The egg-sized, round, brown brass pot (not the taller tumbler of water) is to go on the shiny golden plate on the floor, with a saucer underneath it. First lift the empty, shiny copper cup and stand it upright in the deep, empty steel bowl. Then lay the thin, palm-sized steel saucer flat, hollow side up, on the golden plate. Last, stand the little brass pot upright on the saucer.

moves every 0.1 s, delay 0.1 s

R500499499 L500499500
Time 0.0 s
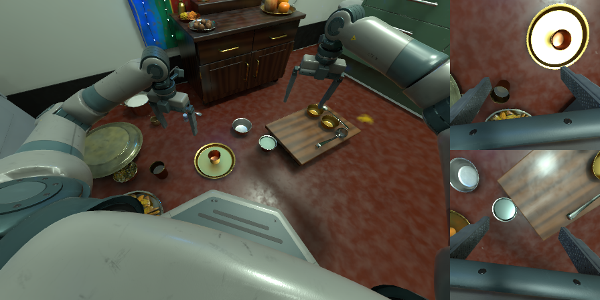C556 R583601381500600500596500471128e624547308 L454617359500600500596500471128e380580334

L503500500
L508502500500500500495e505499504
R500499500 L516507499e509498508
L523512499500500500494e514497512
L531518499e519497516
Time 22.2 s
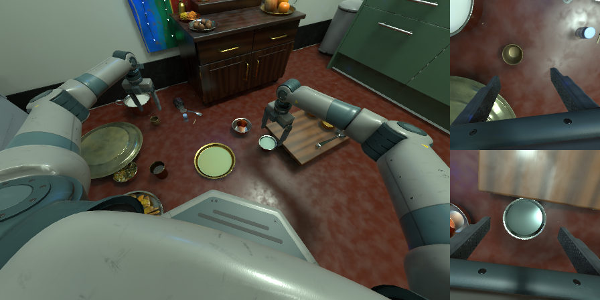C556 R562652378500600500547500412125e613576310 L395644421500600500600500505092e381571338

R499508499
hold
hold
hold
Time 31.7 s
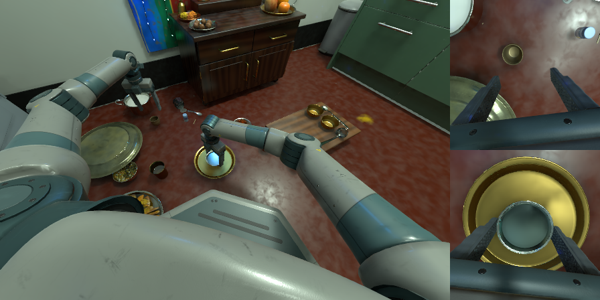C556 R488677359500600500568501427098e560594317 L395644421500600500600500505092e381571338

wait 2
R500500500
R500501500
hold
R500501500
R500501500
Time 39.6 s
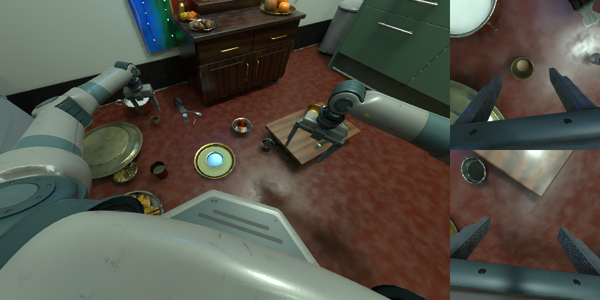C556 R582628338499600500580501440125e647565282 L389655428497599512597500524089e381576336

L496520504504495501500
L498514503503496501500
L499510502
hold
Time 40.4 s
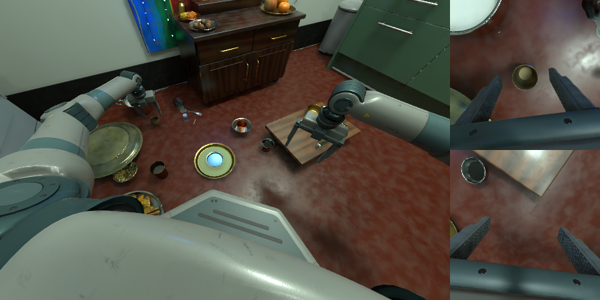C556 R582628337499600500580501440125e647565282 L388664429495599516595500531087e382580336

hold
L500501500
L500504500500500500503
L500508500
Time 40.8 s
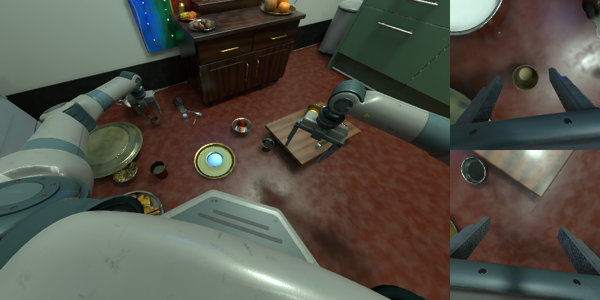C556 R582628338499600500580501440125e647565282 L387664430495598517595500531087e382580335

L500512500500500500496
L500517500
L501521500500500500497
L501523500
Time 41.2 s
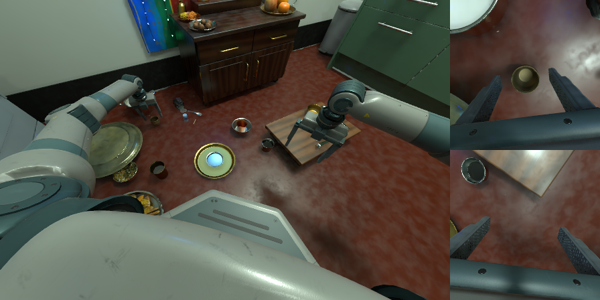C556 R582628338499600500580501440125e647565282 L387668430495599516595500531083e384582336

L500522500
L500519500501499501500
L500515501
L500511500
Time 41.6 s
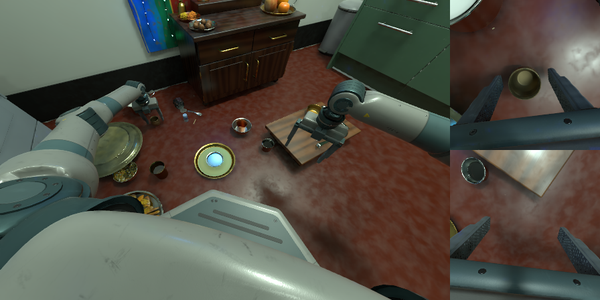C556 R582628337499600500580501440125e647565282 L388676430495598516595500531084e387586337

L500507500500500500503
hold
L500500500500500500496
hold
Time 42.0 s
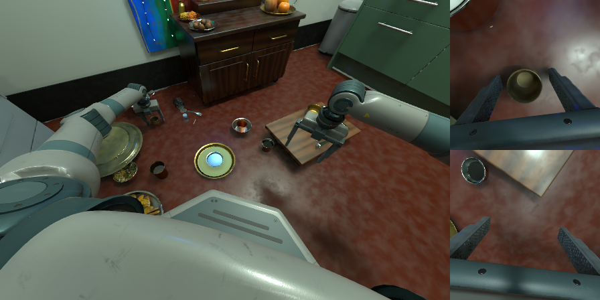C556 R582628337499600500580501440125e647565282 L388679430494598516595500531087e389587337

hold
L500498500
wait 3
L500499500500500500496
hold
L500498500500500500496
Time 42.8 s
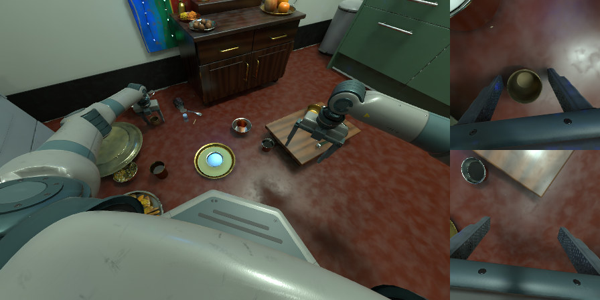C556 R582628337499600500580501440125e647565282 L387679430494598516595500531079e389587337

L500498500
L500498500501500500496
hold
L500498499500500500496
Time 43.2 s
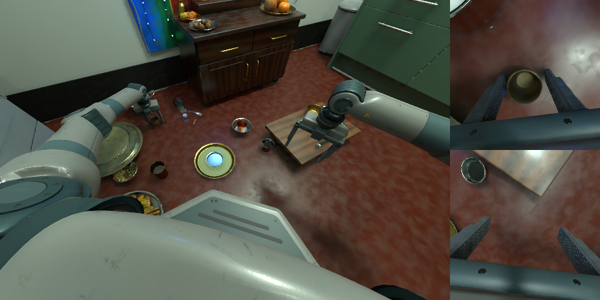C556 R582628338499600500580501440125e647565282 L387679430494598517595500531071e389587337

hold
L501498500500500500496
hold
L500499500500500500496
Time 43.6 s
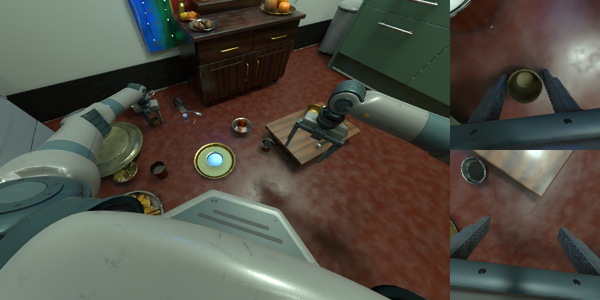C556 R582628338499600500580501440125e647565282 L387679430494598517595500531063e389587337

hold
L500498500500500500496
L500498500
L500498500500500500496
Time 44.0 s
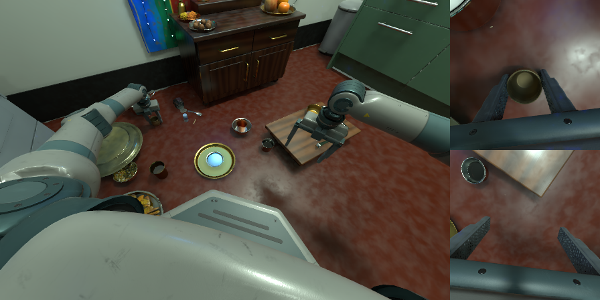C556 R582628337499600500580501440125e647565282 L388679430494598516595500531055e389588337

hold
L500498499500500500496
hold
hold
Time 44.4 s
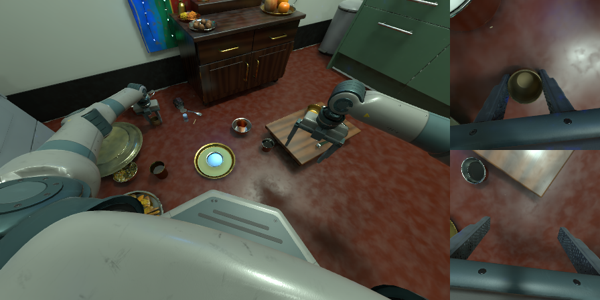C556 R582628338499600500580501440125e647565282 L388679430495599516595500531052e389588337

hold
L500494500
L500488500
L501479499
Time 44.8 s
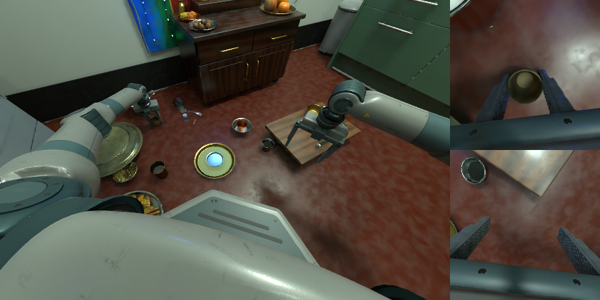C556 R582628337499600500580500440125e647564282 L387678430494598516595500531052e389587337

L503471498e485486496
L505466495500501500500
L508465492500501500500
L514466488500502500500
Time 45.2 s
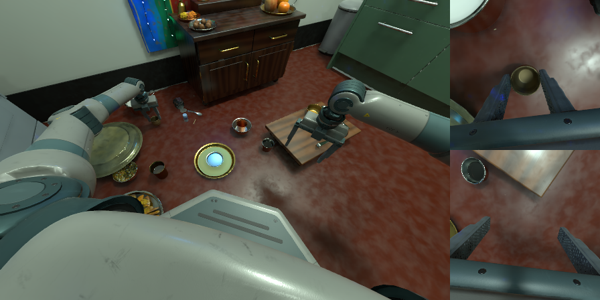C556 R582628337499600500580500440125e647564282 L388670429494598517595500531053e385584336

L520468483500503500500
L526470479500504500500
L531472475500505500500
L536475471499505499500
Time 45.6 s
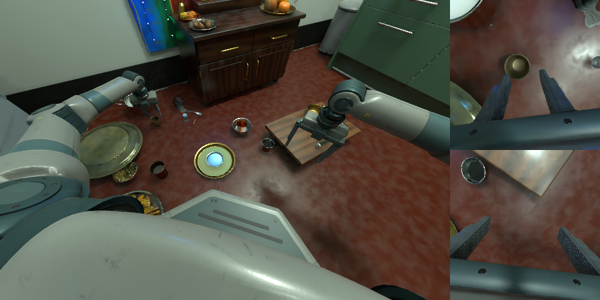C556 R582627338499600500580501440125e647564282 L395660424494598518596501528053e377579332

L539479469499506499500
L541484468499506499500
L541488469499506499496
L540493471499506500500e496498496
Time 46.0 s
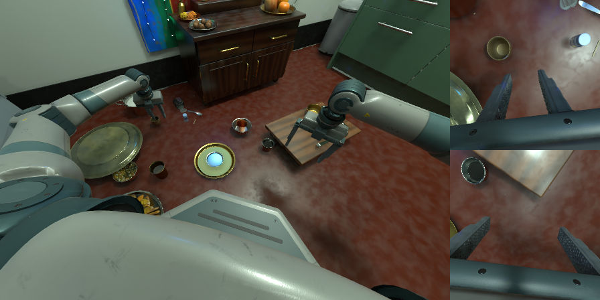C556 R582627338499600500580501440125e647564282 L407653414495598518598501522047e372577328

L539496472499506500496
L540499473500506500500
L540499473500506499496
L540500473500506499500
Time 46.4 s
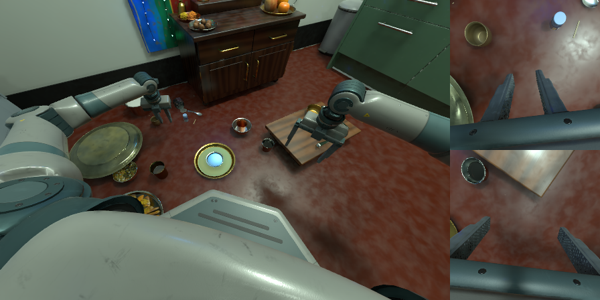C556 R582628338499600500580501440125e647564282 L419652406496598518599501516036e371576326

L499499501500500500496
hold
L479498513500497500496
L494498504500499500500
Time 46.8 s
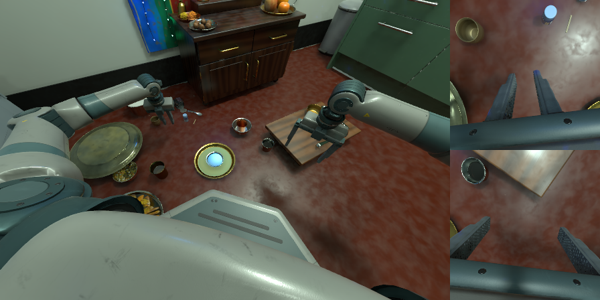C556 R582628338499600500580501440125e647564282 L422652404497598518599501515028e371577326

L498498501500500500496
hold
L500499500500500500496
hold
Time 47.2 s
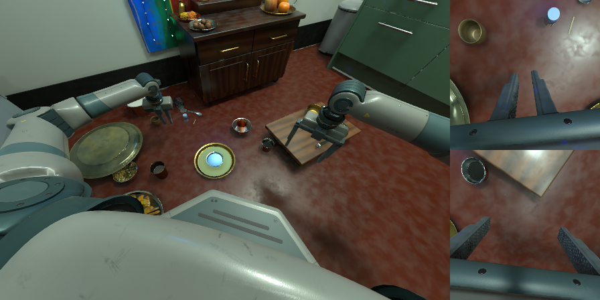C556 R582628338499600500580501440125e647564282 L421652405497598518599501515020e371577326

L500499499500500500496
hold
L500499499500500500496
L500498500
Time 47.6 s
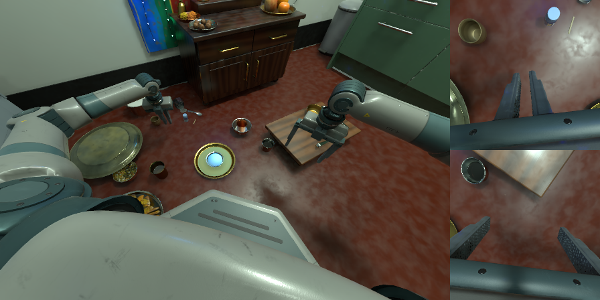C556 R582628338499600500580501440125e647564282 L421652405497598518599501515012e371577326

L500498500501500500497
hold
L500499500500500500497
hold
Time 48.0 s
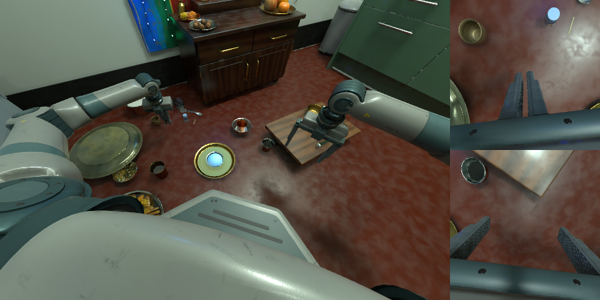C556 R582628338499600500580501440125e647564282 L421652405497598518599500515000e370577326

L499499501500500500540
L496499503500499500540
L490499507500498500537
L484499512
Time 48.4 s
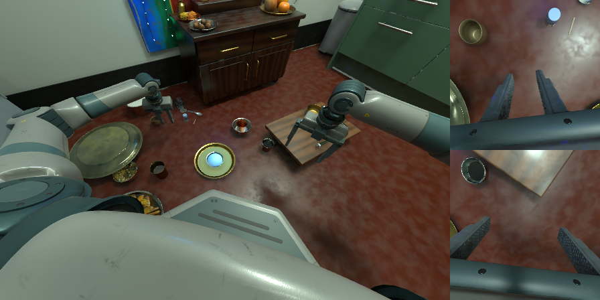C556 R582628338499600500580501440125e647564282 L420653405497598518599500515052e371577326

L478499517500497500513
L473500521500496500500
L470501524500495500510
L468501525500495500500
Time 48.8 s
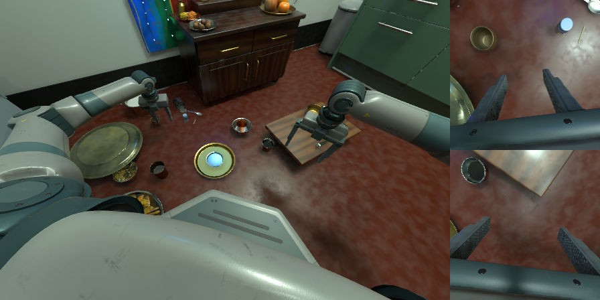C556 R582628338499600500580501440125e647564282 L413653411496598517598500519076e371577327

L468501524500496500507
L469501523501496501500
L471503521501496501504
L473504520501496501500
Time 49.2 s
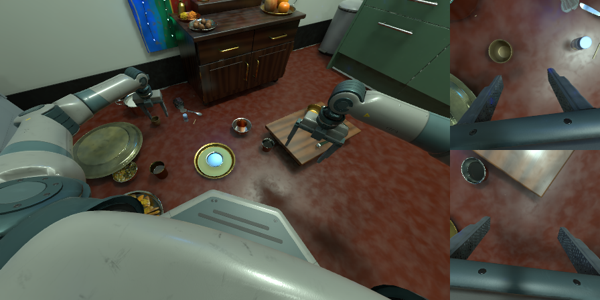C556 R582628338499600500580501440125e647564282 L403654418496598517597500523086e373577329

L474505519500496500500
L475507519500496500500e512501511
L477512518500496500500
L477520518501497501500
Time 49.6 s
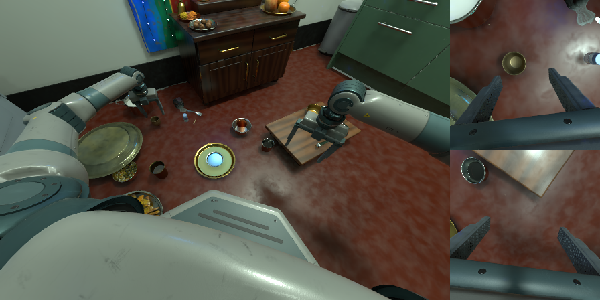C556 R582628338499600500580500440125e647564282 L395656425495599516596500528086e376578332

L479526515501497501500
L484531511
L490532507
L495532503
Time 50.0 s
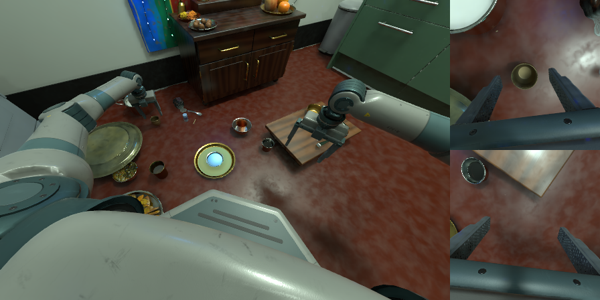C556 R582627338499600500580500440125e647564282 L389665429495599516595500531086e382580335

L498529501501499501503
L500526500
L500521500501500500495
L501515500500500500500
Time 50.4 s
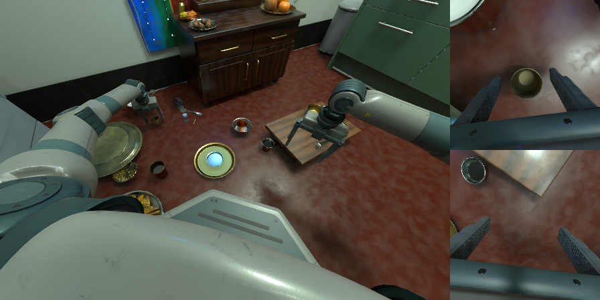C556 R582627337499600500580501440125e647564282 L388674430494598517595500531087e386585337

L499510500
L500504500
hold
hold
